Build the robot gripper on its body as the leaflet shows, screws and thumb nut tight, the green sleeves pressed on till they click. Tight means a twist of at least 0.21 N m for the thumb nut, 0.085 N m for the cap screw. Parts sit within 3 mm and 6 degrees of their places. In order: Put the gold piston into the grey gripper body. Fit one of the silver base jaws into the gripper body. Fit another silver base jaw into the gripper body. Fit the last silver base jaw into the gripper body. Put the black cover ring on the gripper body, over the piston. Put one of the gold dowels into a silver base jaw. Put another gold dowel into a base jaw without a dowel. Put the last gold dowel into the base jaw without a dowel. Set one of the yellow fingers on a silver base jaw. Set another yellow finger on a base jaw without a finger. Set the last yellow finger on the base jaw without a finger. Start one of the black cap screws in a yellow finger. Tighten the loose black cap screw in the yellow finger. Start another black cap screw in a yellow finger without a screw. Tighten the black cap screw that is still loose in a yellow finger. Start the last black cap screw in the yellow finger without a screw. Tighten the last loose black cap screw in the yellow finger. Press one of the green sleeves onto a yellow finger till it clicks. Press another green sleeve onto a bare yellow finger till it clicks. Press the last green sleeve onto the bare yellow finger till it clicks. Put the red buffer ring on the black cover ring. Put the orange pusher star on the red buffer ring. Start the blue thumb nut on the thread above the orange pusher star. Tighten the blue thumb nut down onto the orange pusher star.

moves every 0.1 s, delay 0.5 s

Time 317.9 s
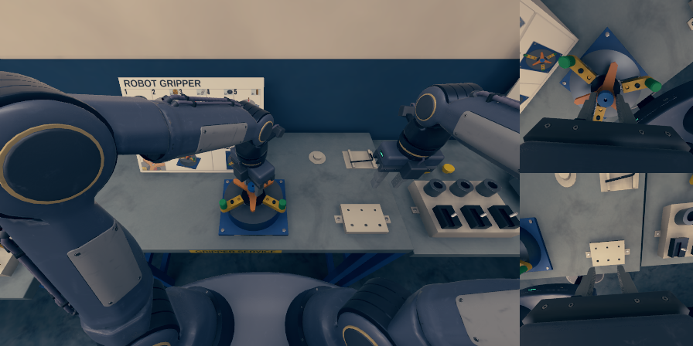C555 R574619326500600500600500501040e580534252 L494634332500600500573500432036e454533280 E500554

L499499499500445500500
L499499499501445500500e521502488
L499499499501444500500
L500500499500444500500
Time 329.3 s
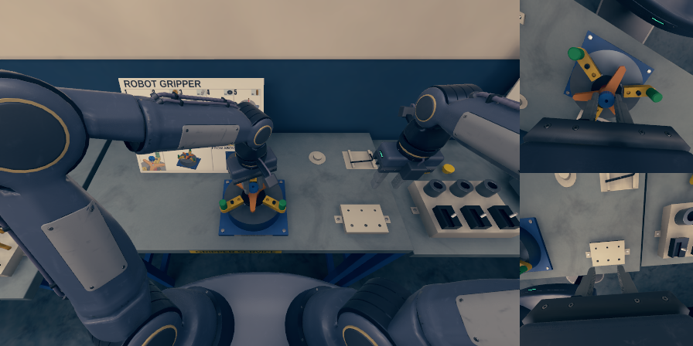C555 R574619325500600500600500501040e580534251 L494635332500600500404500471028e443536287 E500554

L500500499500478500500
L500500499500457500500
L499499499500446500500
L499498499500444500500e512496490
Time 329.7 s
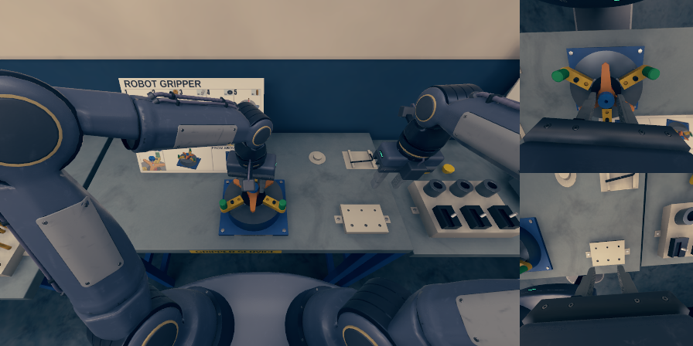C555 R574619326500600500600500501040e580534252 L494635332500600500401500511038e441537290 E500554

L499499499500443500500
L500499499500445500500
L500499499500445500500
L500499499500444500500
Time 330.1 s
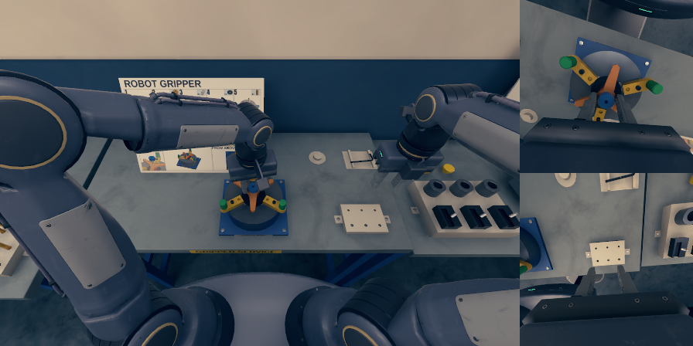C555 R574619326500600500600500501040e580534252 L494635332500600500404500471036e442537289 E500554

L499500499500445500500
L499500499500445500500
L499500499500444500500e515497491
L499499499500444500500
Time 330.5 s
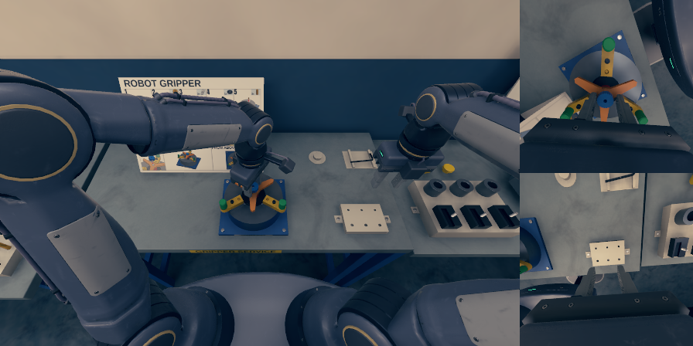C555 R574619326500600500600500501040e580534252 L494635332500600500457500410036e447535285 E500554

L500499499500445500500
L500500499500445500500
L499500499500445500500
L499499499500444500500
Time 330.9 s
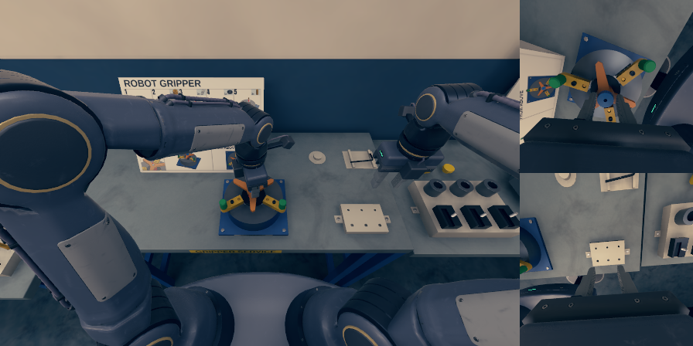C555 R574619326500600500600500501040e580534252 L494635332500600500536500407036e451534282 E500554

L499499499500445500500
L499499499500446500500e519500489
L499500499500444500500
L500500499500445500500
